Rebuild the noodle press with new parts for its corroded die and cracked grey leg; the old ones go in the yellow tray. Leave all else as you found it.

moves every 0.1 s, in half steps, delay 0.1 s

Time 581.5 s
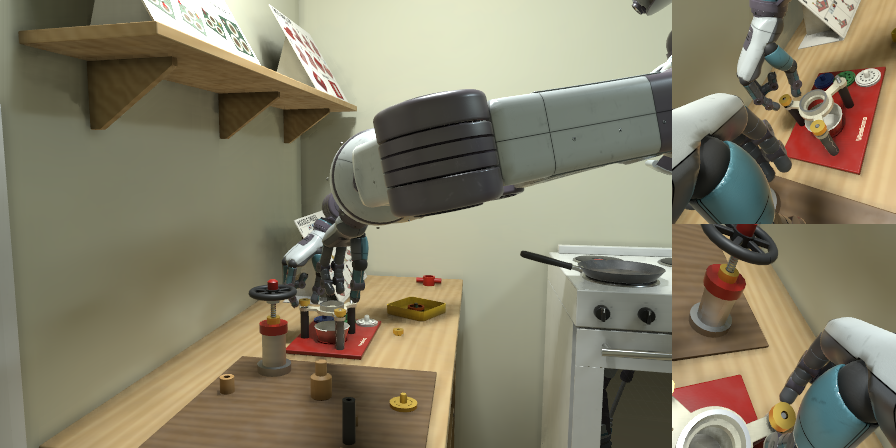C507 R480588584501600501407501462018t521531653i523585655m509554593e611515624 L504569528500600500552500414049t521477653i530407655m506407654e525501390

R499498498499562503500
R499500498501562502500
R499500498501568502500
R497500499503574501500
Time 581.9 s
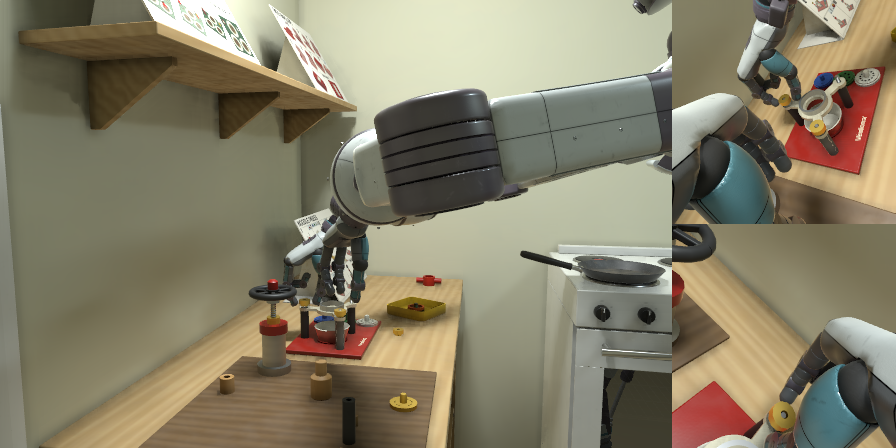C507 R480588584500600499400500508018t521531653i523585655m509554593e612517625 L504569528500600500552500414049t521477653i530407655m506407654e525501390

R499500498503580501500e471518474
R497498499503590501500e456518462
R497498499503596501500e444520448
R497500499502598499500e433522435
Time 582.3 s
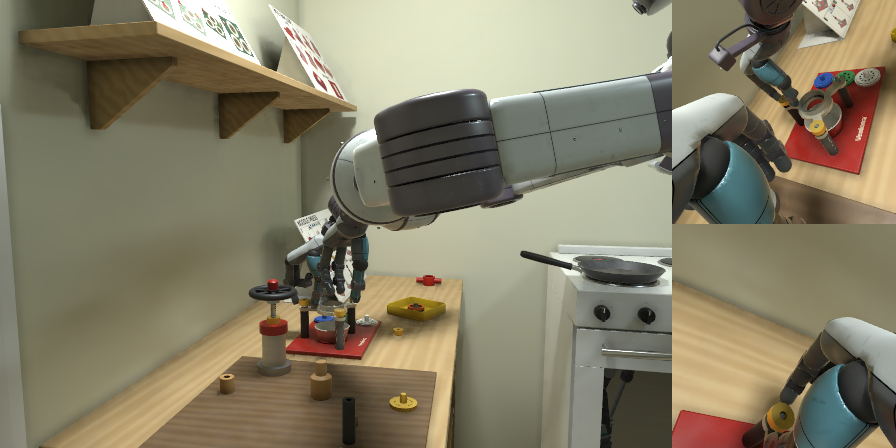C507 R480588584500600499419500559018t521531653i523585655m509554593e608520620 L504569528500600500552500414049t521477653i530407655m506407654e525501390

R499500498504598498500e428520425
R501502497504598498500e423520416
R499500498504584498500e433514422
R499500498504560498500e450508438
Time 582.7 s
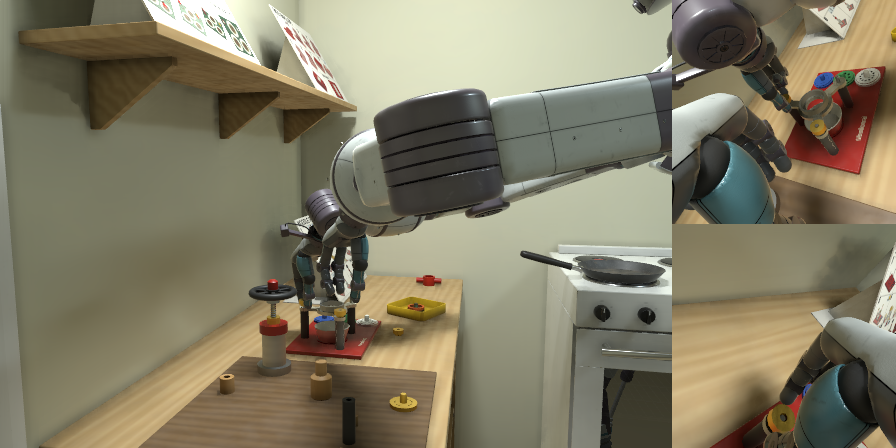C507 R480588584499600499477501597018t521531653i523585655m509554593e595525606 L504568528500600500552500414049t521477653i530407655m506407654e525501391

R499500498503536496500e468504460
hold
hold
hold
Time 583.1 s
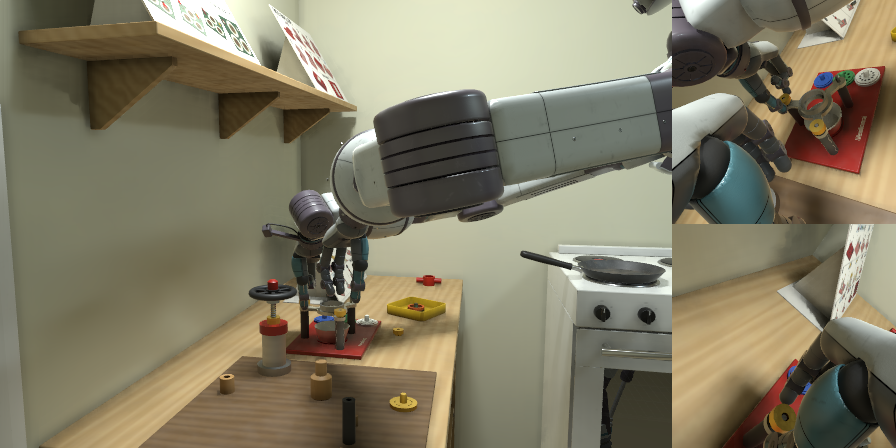C507 R480588584500600500499500600018t521531653i523585655m509554593e588526598 L504569528500600500552500414049t521477653i530407655m506407654e525501390

R500498500502500499500
hold
hold
hold
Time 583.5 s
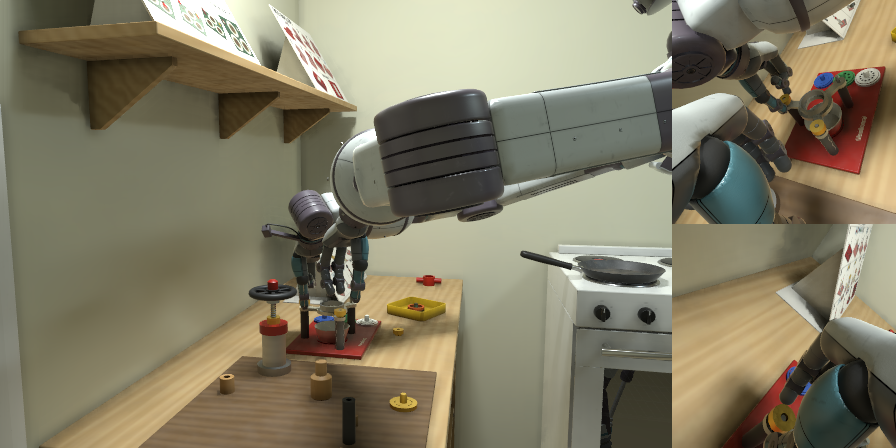C507 R480588584500600500499500600018t521531653i523585655m509554593e588526597 L504569528500600500552500414049t521477653i530407655m506407654e525501390

Rt500501501i500497500
Rt500504501i500495500
Rt500504500i500494500
Rt500506500i501494500
Rt500501500i501494500
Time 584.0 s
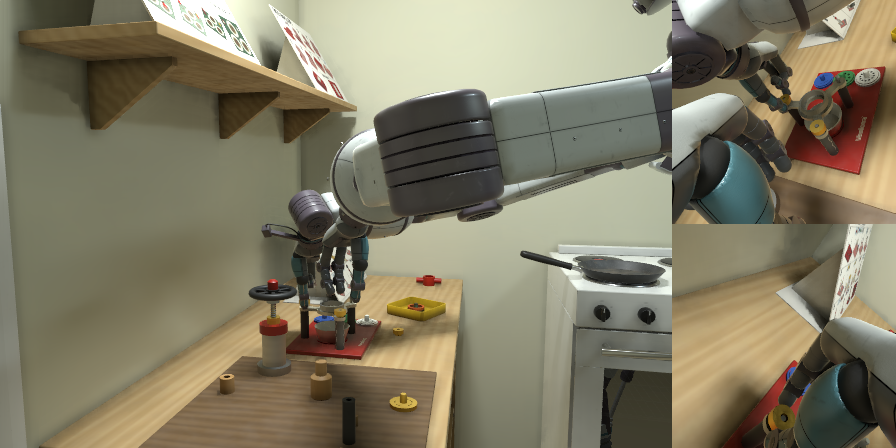C507 R480588584500600500499500600012t521534654i523579655m509554593e588526597 L504569528500600500552500414049t521477653i530407655m506407654e525501390

Ri500499500
Rt501506498i501494498m500500499
Rt501512497i501489497m500500496
R500500500500496500500t501515496i502486496
R500500500500476500500m500500496
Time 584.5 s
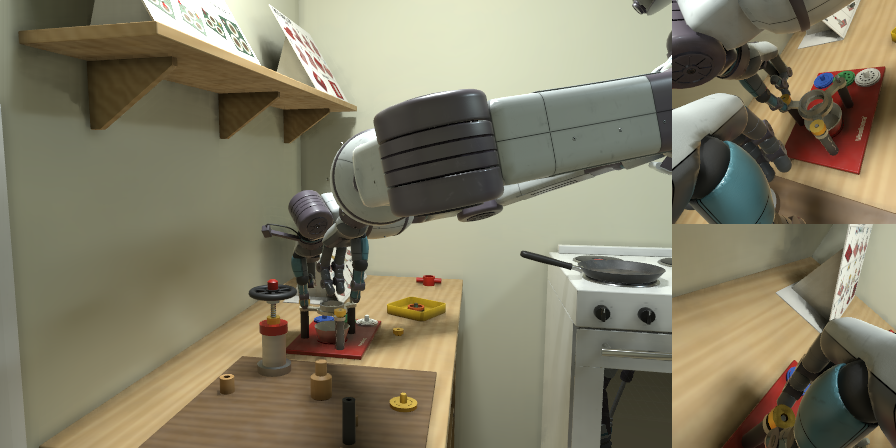C507 R480588584500600500498500600010t521536653i523577655m509554589e588526598 L504569528500600500552500414049t521477653i530407655m506407654e525501390

R500500500500454500500t502515496i502486496m500500496
R500500500498434501500m500500496e549486560
R501500502498420501500m500500496e560482573
R503500501498412501500e564480573
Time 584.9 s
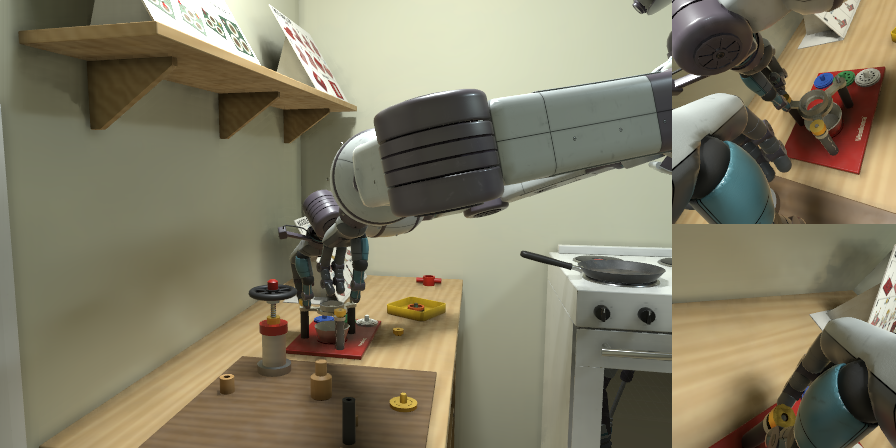C507 R480588584501600501455499589009t522536653i523577655m509554585e596523609 L504568528500600500552500414049t521477653i530407655m506407654e525501390

R503500501498412501500m500500496e566482567
R500500500498412501500e561480559
R503502501496412500500t499514497m500500497e555482551
R503500501496412500500m500501498e547480543
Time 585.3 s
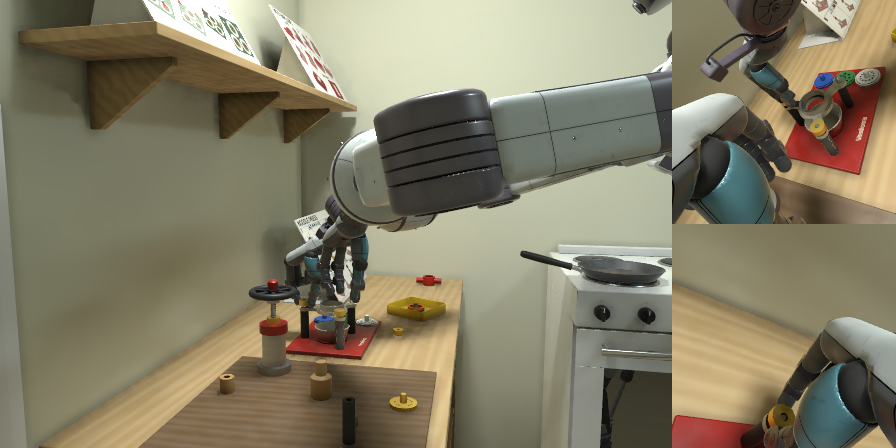C507 R480588584501600502410500544009t523537653i523578655m509554581e608519621 L504569528500600500552500414049t521477653i530407655m506407654e525501390

R500500500496414500500e532466536
R501500502496422500500e517466525
R501500502496432500500e509478513
R501500502496438500500e502492504
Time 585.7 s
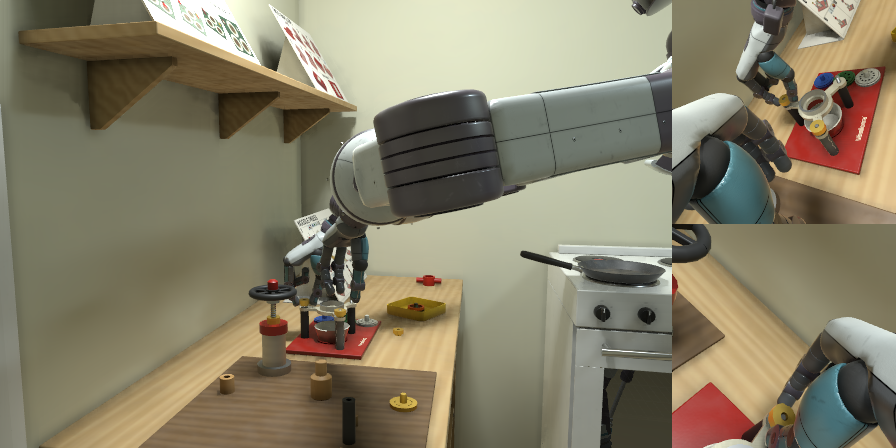C507 R480588584500600502401501488009t522537653i523578655m509555579e611513626 L504569528500600500552500414049t521477653i530407655m506407654e525501390

R501500502498440501500e495500496
R501502502497440499500
R501502502497438499500
R501502502497434499500
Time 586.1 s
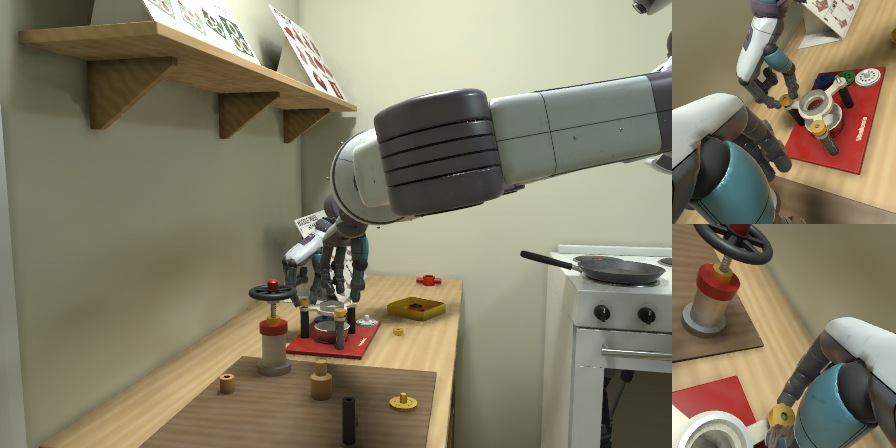C507 R480587584500600501413500451009t522538653i523578655m509555579e610513624 L504568528500600500552500414049t521477653i530407655m506407654e525501390

R501502502499432498500
R501502502499426498500
R501502502501418497500
R501502502500414496500
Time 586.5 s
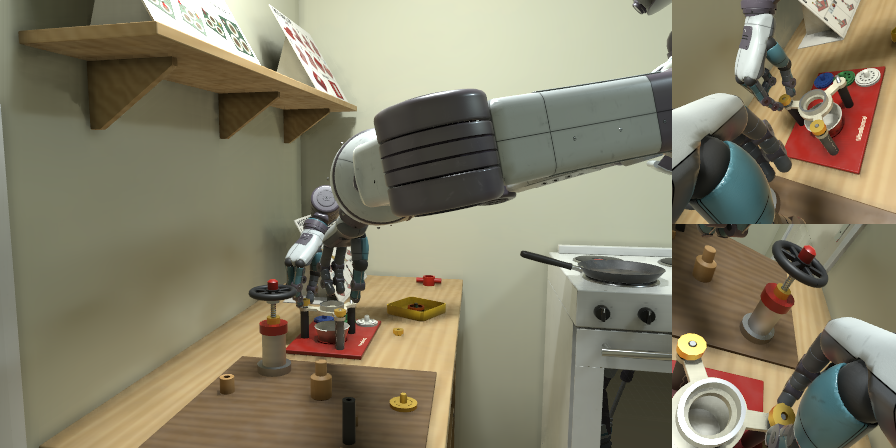C507 R480587584498600501449500414009t522538653i523579655m509555579e603518617 L504568528500600500552500414049t521477653i530407655m506407654e525501390

R500502500500414496500
R500502500501428497500
R500500500503450496500
R503500501503474496500
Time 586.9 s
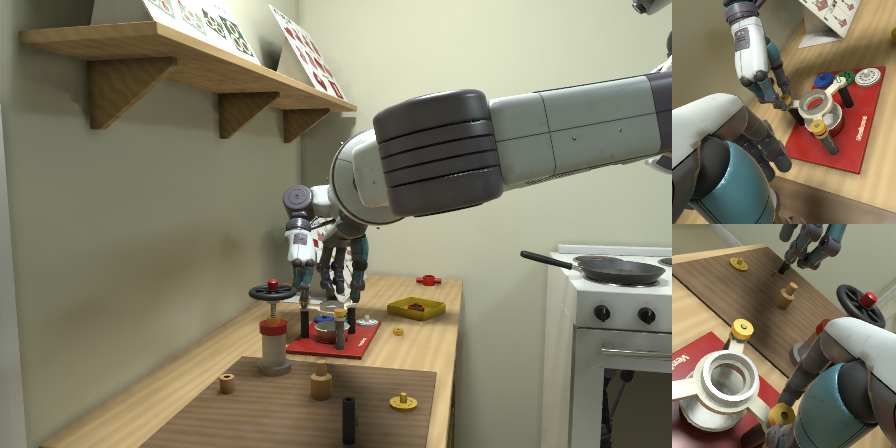C507 R480587584498600499505499400008t522538653i523579655m509555579e582515596 L504569528500600500552500414049t521477653i530407655m506407654e525501391

R501500502503490496500
hold
hold
hold
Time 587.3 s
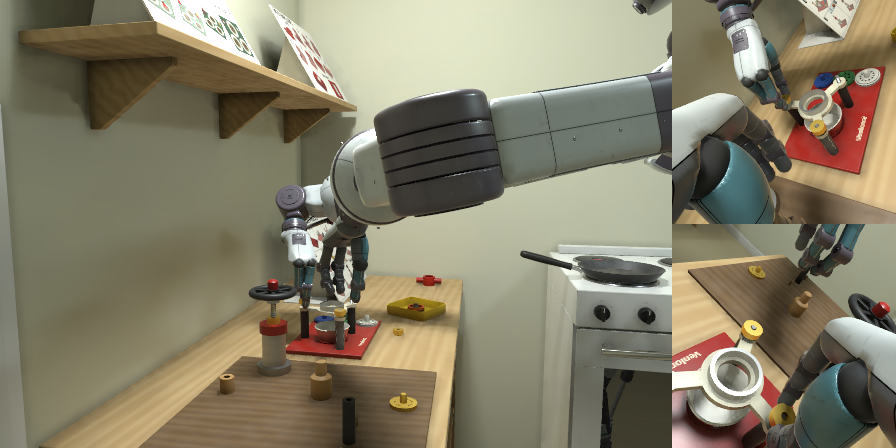C507 R480587584500600500510500400009t521538653i523579655m509555579e580514593 L504568528500600500552500414049t521477653i530407655m506407654e525501390

R501500502t500509498i502488497m500500499
Rt500503499i501496499m500500499
Rt500499500i500501500m500500501
Rm500500501
Rt500499500
Rt500499500i500500499
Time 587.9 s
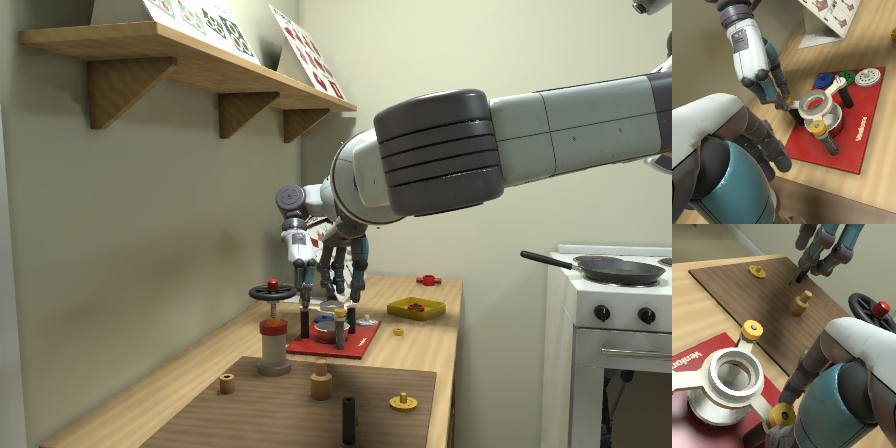C507 R480587584500600501510501400012t521536653i523581655m509555580e579514593 L504569528500600500552500414049t521477653i530407655m506407654e525501390

Rt500497500i499502500
Rt500494500i499506499m500500502
Rm500500507
Ri500502500m500500507
R500500500500504500500m500500508
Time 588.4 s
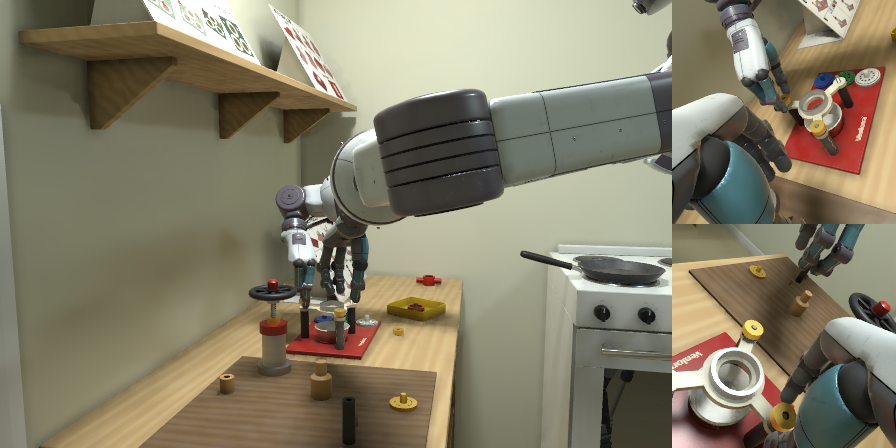C507 R480587584500600501510501400020t521531653i522587655m509555585e579514593 L504569528500600500552500414049t521477653i530407655m506407654e525501390

R500500500500524500500m500500503
R500500500500548500500m500500503e561516575
R501500502499572503500m499500503e588518597
R503498501499588503500e601518601
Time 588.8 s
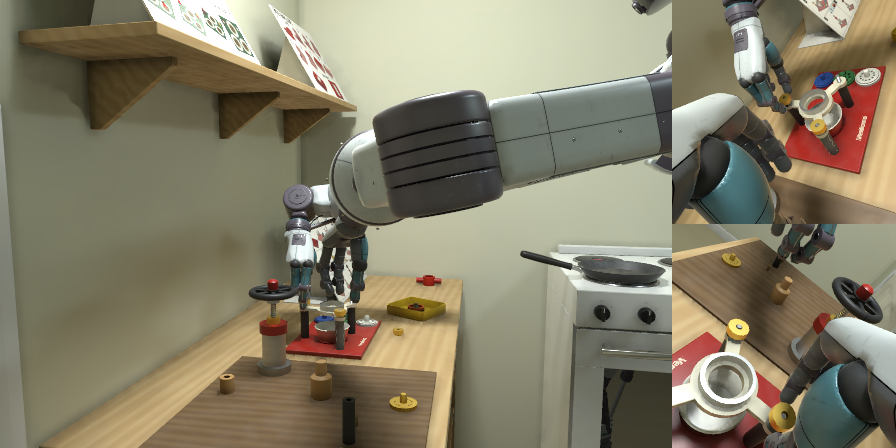C507 R480588584501600502478502402019t521531653i523586655m509555590e590517605 L504569528501600500552500414049t521477653i530407655m506407654e525501390

R503496501497588504500m500500502e596512588
R504500498497582504500e581502571
R501498497497576504500e565492557
R498498496497570504500e550484544
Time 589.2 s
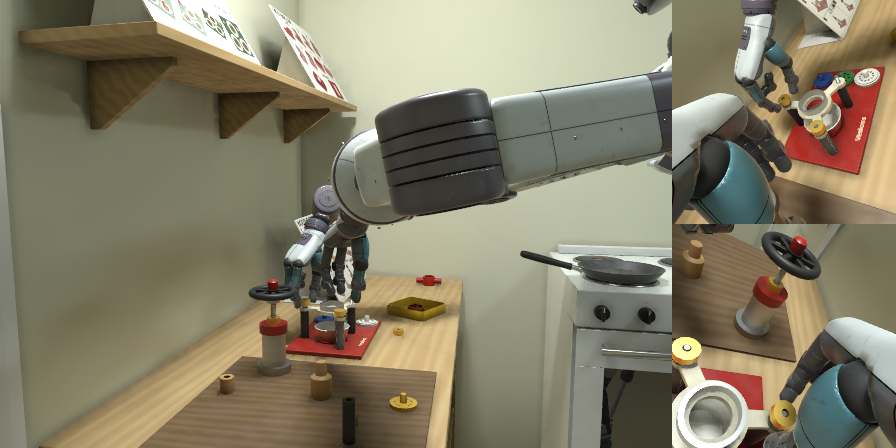C507 R480587584501600502431502428019t521530653i523586655m509555592e603517618 L504568528500600500552500414049t521477653i530407655m506407654e525501390

R501502497497564504500e537486533
R500500500500562504500e530494523
R500498500500562504500
R501502497501562502500
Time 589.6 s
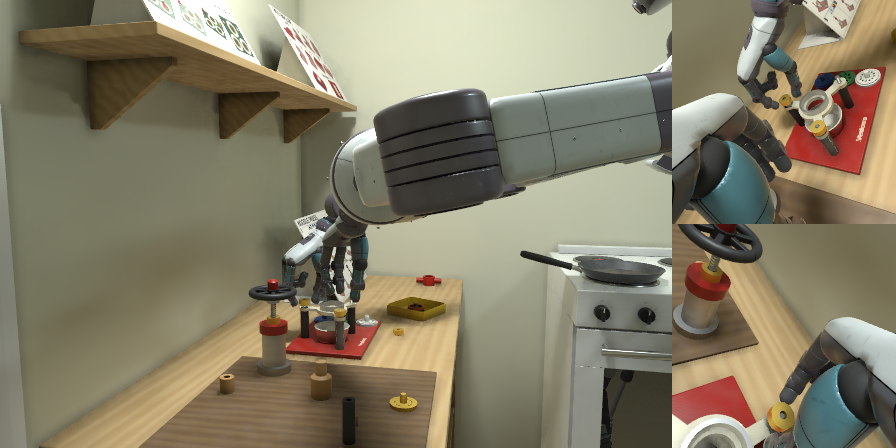C507 R480587584501600500405501468019t521530653i523586655m509555592e611515624 L504568528500600500552500414049t521477653i530407655m506407654e525501390

R499500498501562502500
R499498498501568502500
R499500498501572502500
R499500498503580501500e470518473
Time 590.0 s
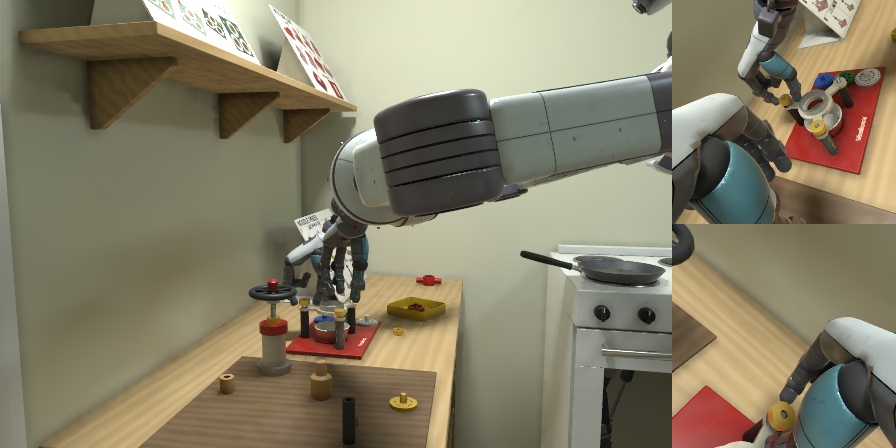C507 R480587584500600499402500522019t521530653i523586655m509555592e612518624 L504569528500600500552500414049t521477653i530407655m506407654e525501390

R499500498502590499500e455518460
R496498497502596499500e441520447
R497500499504598498500e433522435
R497500499504598498500e426520426
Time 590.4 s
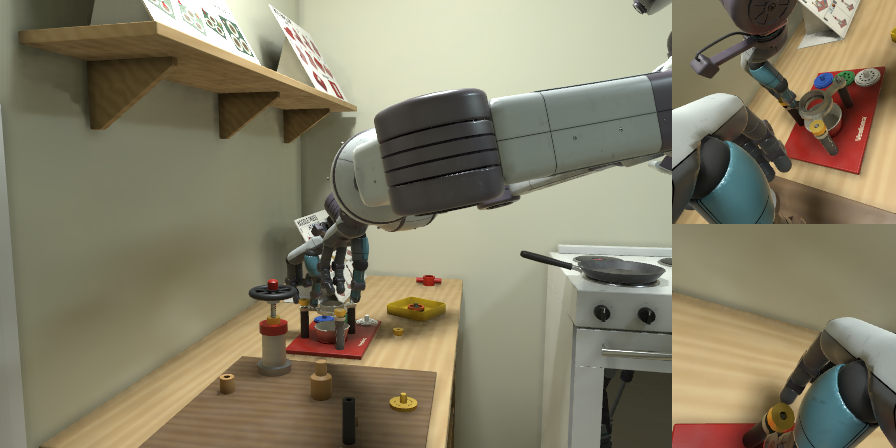C507 R480587584500600498431501572019t521531653i523586655m509555592e605521618 L504569528500600500552500414049t521477653i530407655m506407654e525501391

R499500498504598498500e424518417
R501500497505584497500
R501500497505560497500
R501500497503536496500
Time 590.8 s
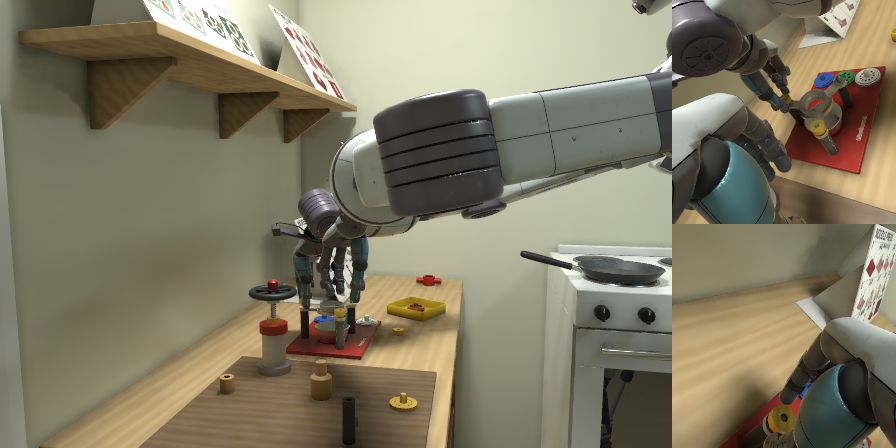C507 R480587584499600499488501599019t521531653i523586655m509555592e592525603 L504569528500600500552500414049t521477653i530407655m506407654e525501391

hold
hold
hold
hold
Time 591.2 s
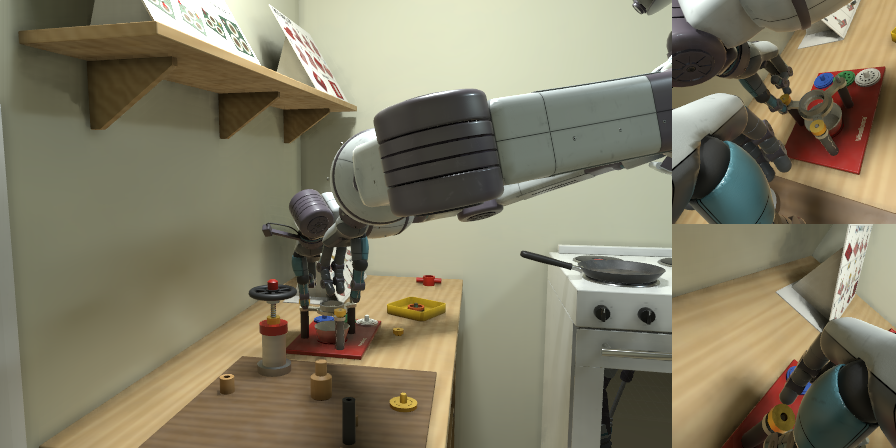C507 R480587584500600500499500600019t521531653i523586655m509555592e588526598 L504568528500600500552500414049t521477653i530407655m506407654e525501390

hold
Rt500502500i500496500
Rt500505500i500493500
Ri501493500
Rt500505500i501493500
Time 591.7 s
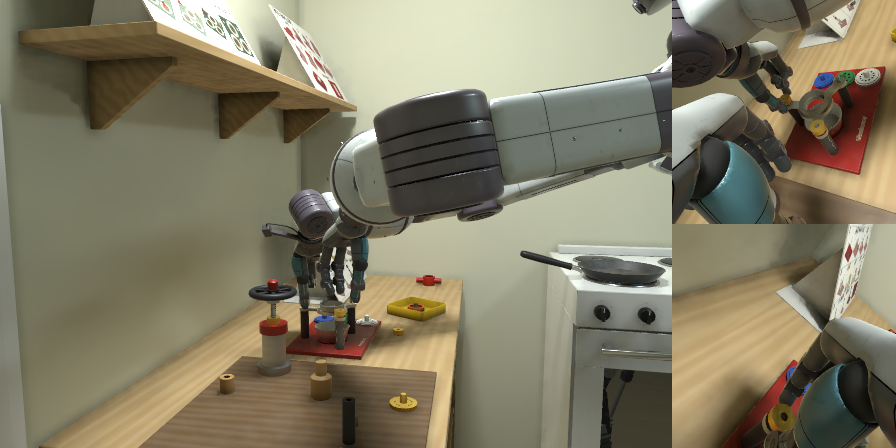C507 R480587584500600500499500600013t521534653i523580655m509555592e588526598 L504569528500600500552500414049t521477653i530407655m506407654e525501390

Rt500504500i500498500
Rt501502499i501495498
Rt501507498i502490497m500499498
Rt501513496i502485495m500499496
R500500500500496500500i502485496
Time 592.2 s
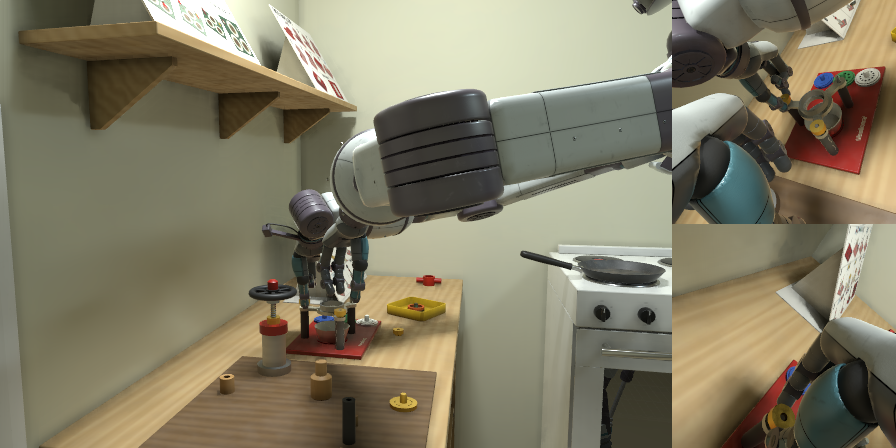C507 R480588584500600500499500600010t521536653i524578655m509554591e588526598 L504569528500600500552500414049t521477653i530407655m506407654e525501390

R499498498500478500500t501513497m500500496
R499498498500458500500t502513497m500500496
R500498500500436500500m500500496e543484559
R500498500498420501500m500500496e557478572
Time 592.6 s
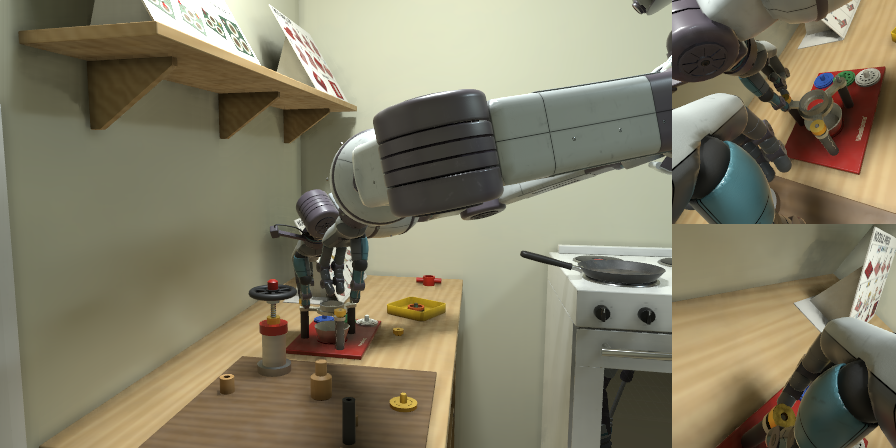C507 R480587584501600501470499596009t521537653i523578655m509554585e593524605 L504569528500600500552500414049t521477653i530407655m506407654e525501390

R500500500498414501500e564480573
R500500500498412501500m500500496e565482566
R500500500496412502500e562482560
R500500500496412502500e556480552
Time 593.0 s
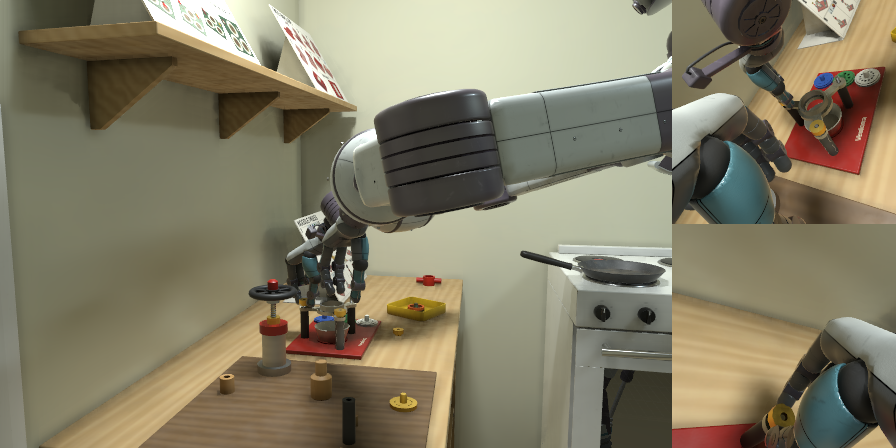C507 R480587584501600502424499565009t522537653i523578655m509554581e602521615 L504568528500600500552500414049t521477653i530407655m506407654e525501390

R502500499496412500500m500501498e547480543
R502500499496414500500e533468535
R502500499496422500500e519466524
R503500501496432500500e509476513
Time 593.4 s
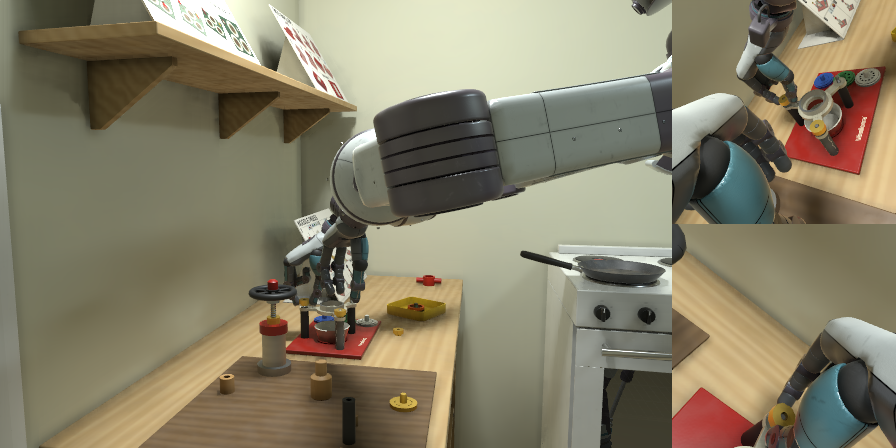C507 R480587584501600502400500501009t522537653i523578655m509555579e611513625 L504568528500600500552500414049t521477653i530407655m506407654e525501390

R503500501496438500500
R501500502497440499500
R500500500497440499500
R500500500497440499500
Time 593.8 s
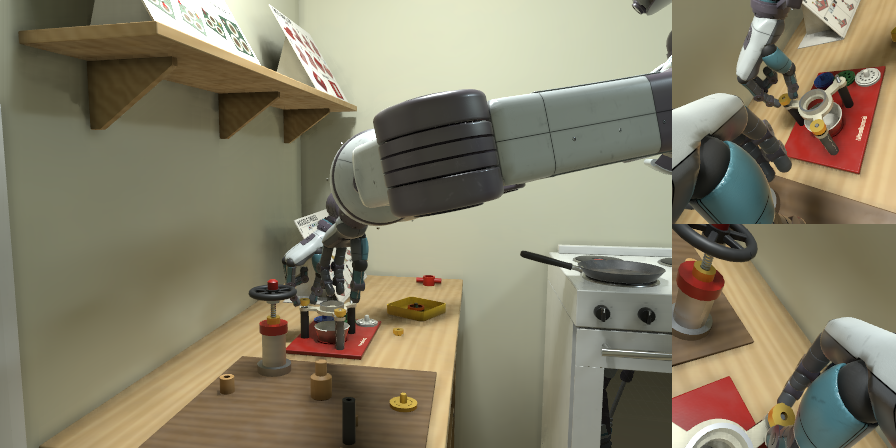C507 R480587584500600502410500457009t522537653i523578655m509555579e610513625 L504569528500600500552500414049t521477653i530407655m506407654e525501390

R501500502497438499500
R501500502499434498500e465532462
R501500502499428498500t500511497i503484495e449540445
R503502501501420497500
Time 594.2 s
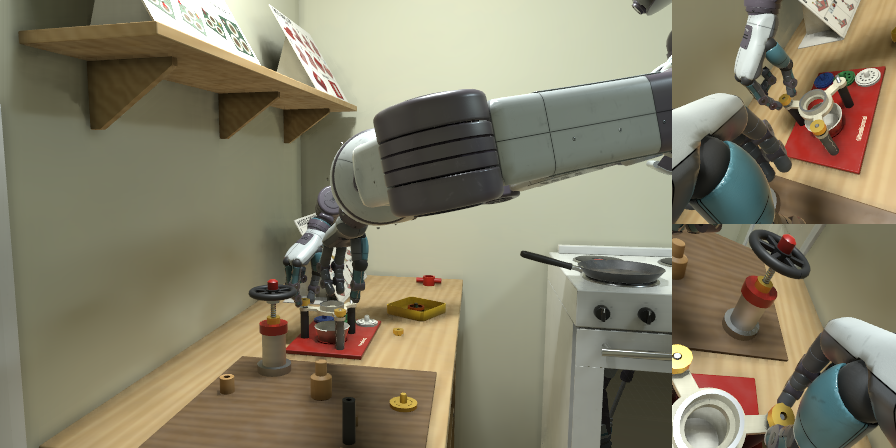C507 R480587584499600500440500420009t522538653i523578655m509555579e603520617 L504569528500600500552500414049t521477653i530407655m506407654e525501390

R503502501501414497500
R501502502501412497500
R501502502503426496500
R501502502503448496500
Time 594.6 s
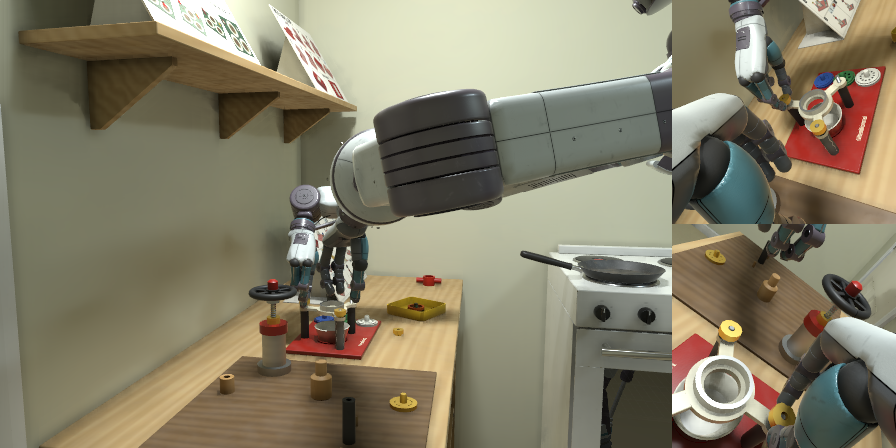C507 R480587584498600499491499400009t521538653i524578655m509555579e590519604 L504569528500600500552500414049t521477653i530407655m506407654e525501390

R501500502503470496500
hold
R502502504504496498500
hold
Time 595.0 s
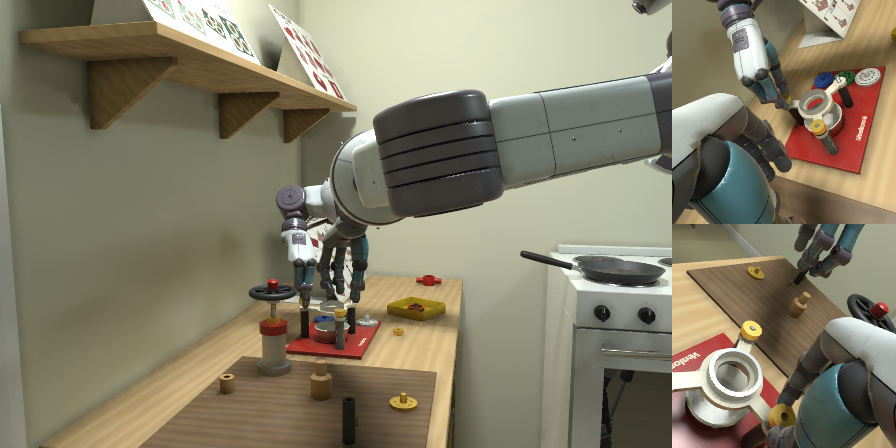C507 R480587584499600499510500401009t521537653i524578655m509555579e580515592 L504569528500600500552500414049t521477653i530407655m506407654e525501390

hold
R501500502
hold
Rt501509498i501488497
Rt500503499i500496499
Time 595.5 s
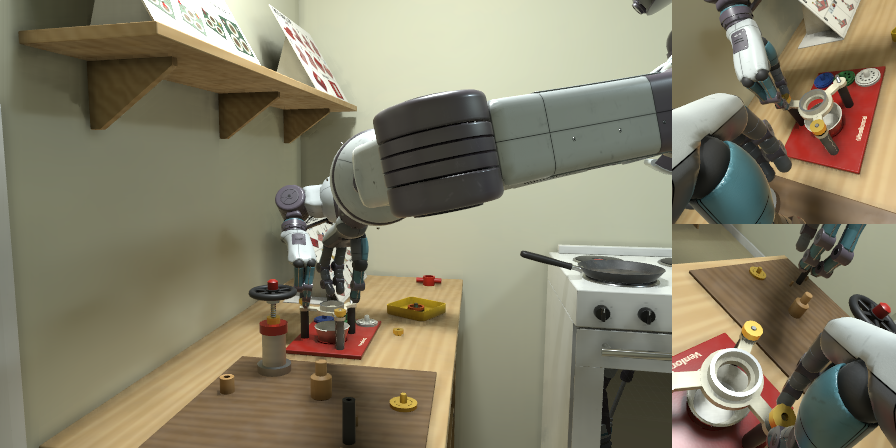C507 R480587584500600500510500401009t520537653i524578655m509555579e579515592 L504569528500600500552500414049t521477653i530407655m506407654e525501390

Rt500499500i501500500
Ri501500500
Ri500501500
Rt501499500
Rt501497500i500502499
Rt500494500i499505499m500499504
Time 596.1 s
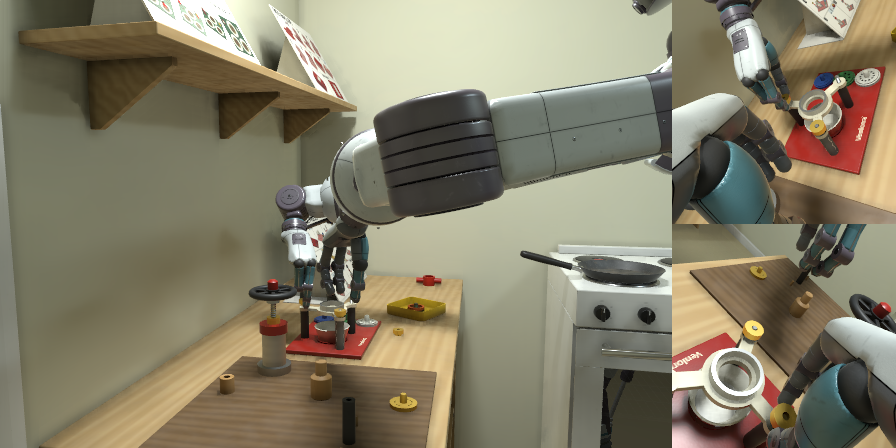C507 R480587584500600500510500401012t520536653i523581655m509555579e580515592 L504569528500600500552500414049t521477653i530407655m506407654e525501390

Rt501496500i499506499m500499508
Ri499503500m500498509
R500498500500504500500m500500508
R500498500500524500500m500501506
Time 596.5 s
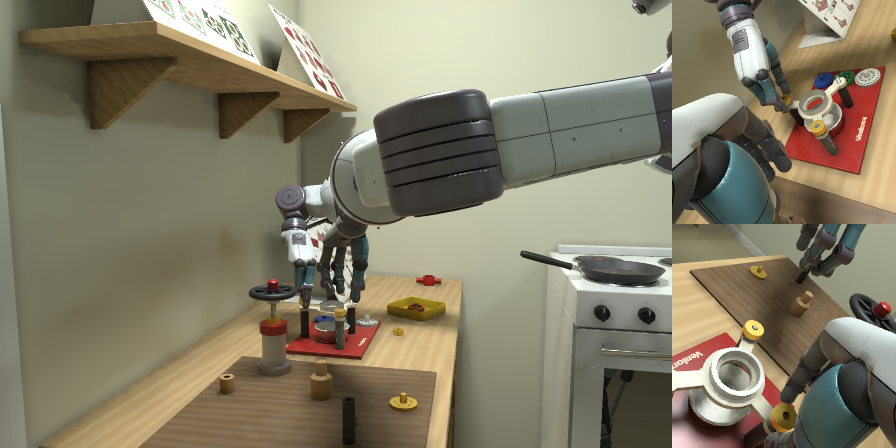C507 R480587584500600500510500401018t521531653i523586655m509553587e580515593 L504569528500600500552500414049t521477653i530407655m506407654e525501390

R500500500500548500500i500499500m500500503e561518570
R501502502500572500500m499500502e586524593
R504500503499586503500e599524598
R503500501497586504500e597520585
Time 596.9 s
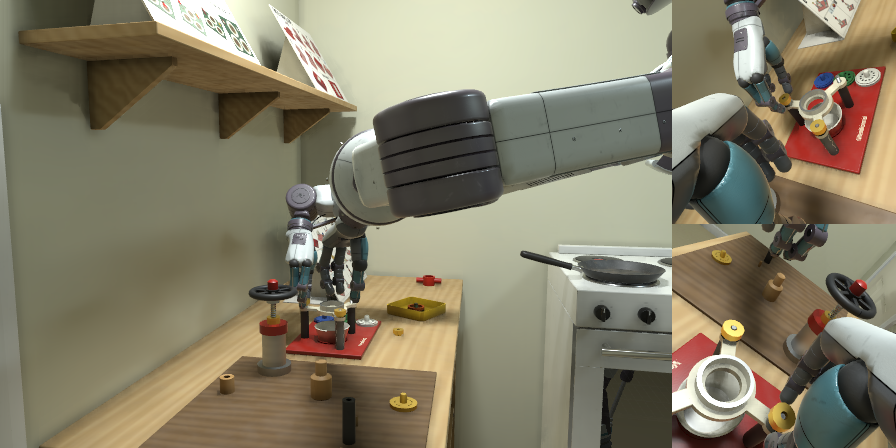C507 R480587584501600502471502404018t521531653i523586655m508554592e595520609 L504569528500600500552500414049t521477653i530407655m506407654e525501390

R501498497497582504500e583508570
R500502496497578504500e567500556
R500502496497572504500e554492544
R499498498498566505500e543496532
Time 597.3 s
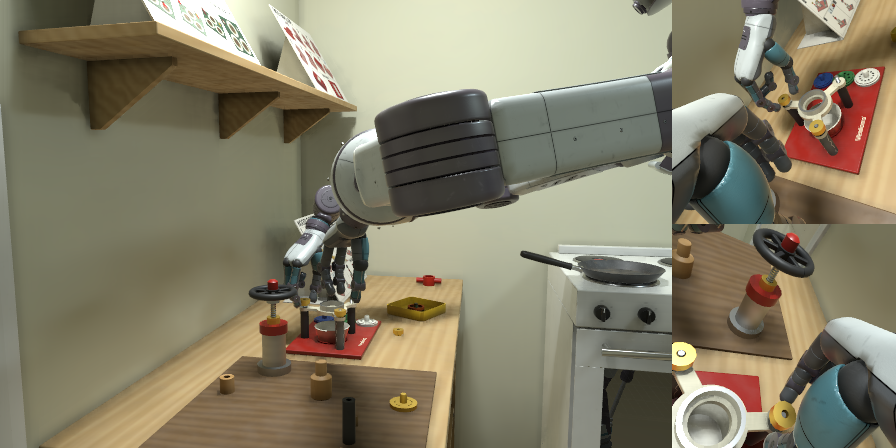C507 R480588584502600501427502432018t521531653i523585655m508554592e606520619 L504569528500600500552500414049t521477653i530407655m506407654e525501390

R502502499500564504500e533502521
R502502499499564503500e523504515
R499498498499564503500
R502502499501566502500
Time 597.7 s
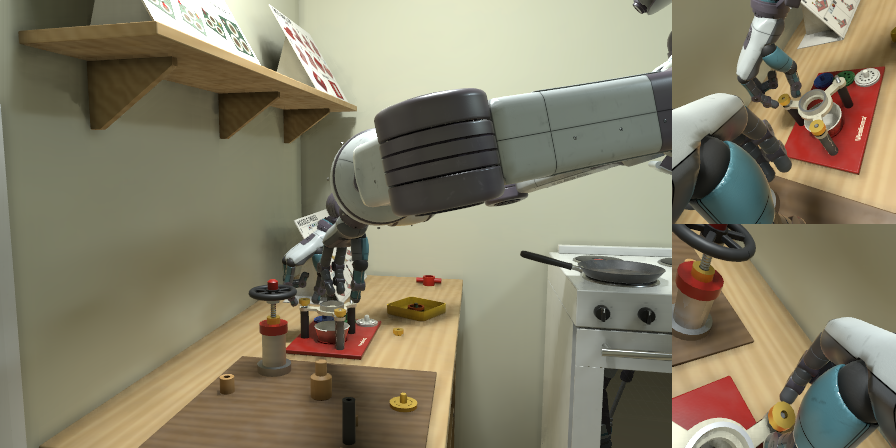C507 R480587584500600500402500479018t521531653i523585655m508554592e613519624 L504568528500600500552500414049t521477653i530407655m506407654e525501391

R499502498501570502500
R497498499501576502500
R499500498503584501500e468520469
R499502498502592499500e453520457
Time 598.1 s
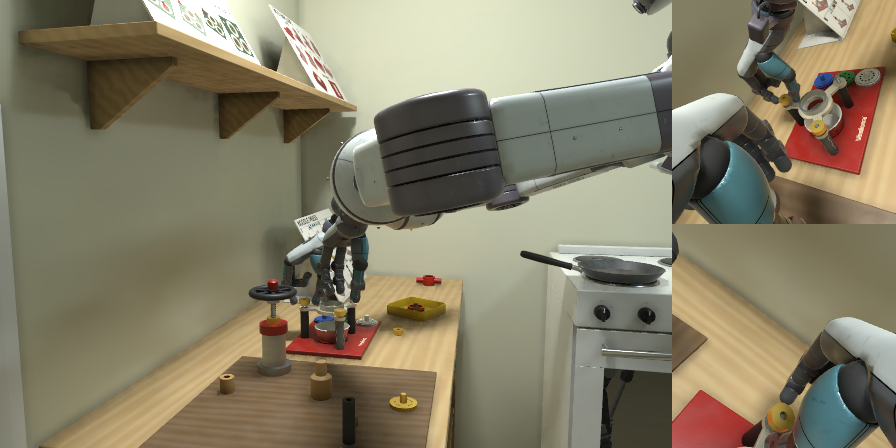C507 R480587584500600499403500524018t521531653i523585655m508554592e612522622 L504568528500600500552500414049t521477653i530407655m506407654e525501390

R498500496503598501500e440520445
R498500496504598498500e431522432
R498500496504598498500e426520421
R499498498504598498500e425516415
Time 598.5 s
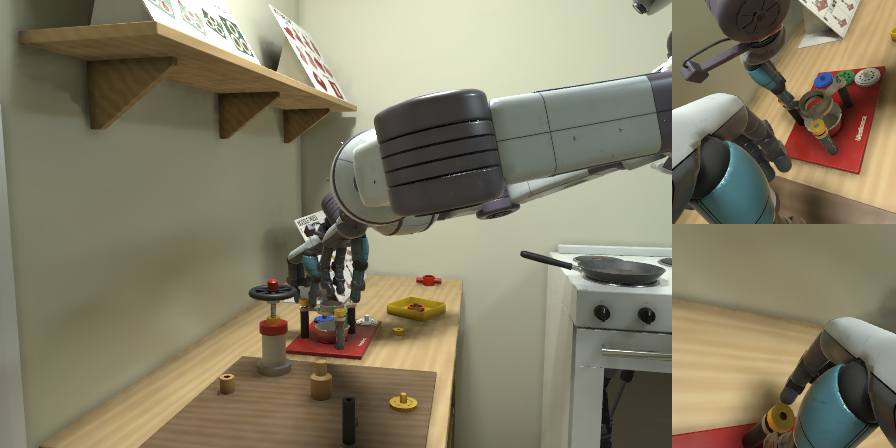C507 R480587584499600498448501585018t521531653i523585655m508554592e598528608 L504569528500600500552500414049t521477653i530407655m506407654e525501391

R501500497504580498500e437510425
R501502497504554495500e453506443
R500502500504530495500e471502465
R502502499e487500484
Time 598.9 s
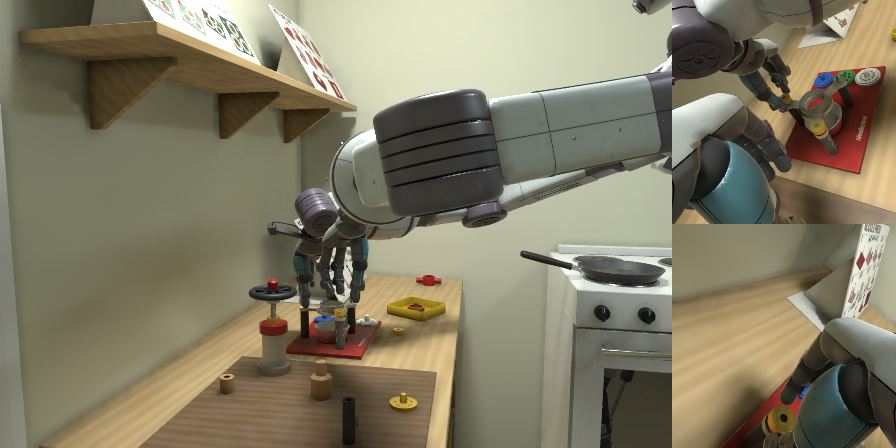C507 R480587584500600499496501600018t521531653i523585655m508554592e589530597 L504569528500600500552500414049t521477653i530407655m506407654e525501391

R500498500
hold
R502502499500500500500
hold
